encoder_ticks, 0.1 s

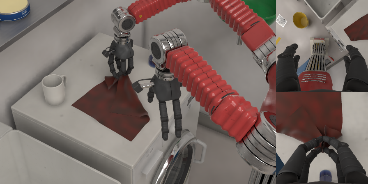R joints -36 112 27 91 -71 70 -110, 494 -520 931, 7 5 -100, 51 -86 0, 0, tips 19 -3 148, 18 9 149, -18 9 148, -18 -7 148. L joints 126 5 -94 78 -59 95 -17, 467 -59 1144, 0 0 -100, 0 -100 0, 126, tips 18 74 147, 18 -74 147, -18 -74 147, -18 74 147. Torso joints 385. Camera 745 720 1973, -19 -72 -67, -97 24 1
1644,3327,2352,3084,1242,2840,799,0,19,-3,148,18,9,149,-18,9,148,-18,-7,148,3484,2105,978,2934,1374,3133,1858,126,18,74,147,18,-74,147,-18,-74,147,-18,74,147,385

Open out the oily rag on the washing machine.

1629,3307,2327,3081,1222,2826,794,0,19,5,144,18,-1,144,-18,0,144,-18,3,144,3484,2105,978,2934,1374,3133,1858,126,18,74,147,18,-74,147,-18,-74,147,-18,74,147,385
